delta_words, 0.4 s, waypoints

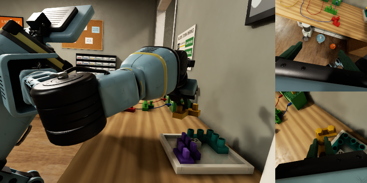R 175 137 613, 38 71 59, 84 0 -54, 19. L -489 5 1056, 72 69 6, 8 0 -100, 110. Base. Camera 269, 1 16 99, 100 -6 0

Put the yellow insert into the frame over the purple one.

R left 33 down 6 near 62 ccw 29 close 9 L right 0 B500500500
